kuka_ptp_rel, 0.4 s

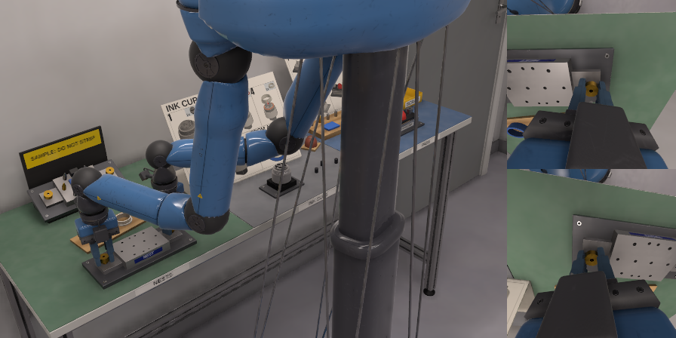R joints -46 20 73 0 -92 -142, 412 127 43, 0 0 -100, -13 99 0, 23. L joints 16 4 94 0 -98 142, 449 324 43, 0 0 -100, 37 93 0, 23. Torso joints 834. Base. Camera -652 948 968, 58 -64 -50, -76 -65 -5

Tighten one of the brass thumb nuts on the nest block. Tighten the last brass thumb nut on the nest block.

R: PTP_REL {A1 -0.06, A2 -0.01, A3 0.00, A4 -0.10, A5 0.02, A6 48.00}
R: GRIP(0.1)
L: PTP_REL {A1 0.10, A2 -0.02, A3 0.01, A4 0.13, A5 0.04, A6 -47.79}
L: GRIP(0.1)
